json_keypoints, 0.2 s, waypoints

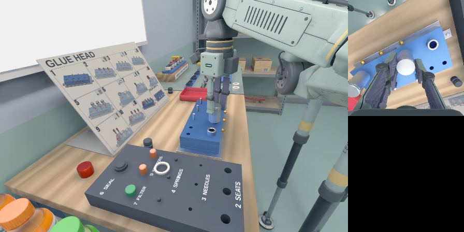R 466 152 69, 0 0 -100, 45 89 0, 32. Base. Camera 434 593 277, 30 -82 -48, -95 -31 -6
{"arm": {"points": [465.6, 151.6, 188.9, 454.3, 128.8, 68.8, 477.7, 175.0, 69.0]}, "base": [0.0, 0.0, 0.000]}

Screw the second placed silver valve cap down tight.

{"arm": {"points": [465.5, 152.0, 190.0, 450.8, 122.4, 69.9, 481.0, 182.0, 70.1]}, "base": [0.0, 0.1, 0.000]}
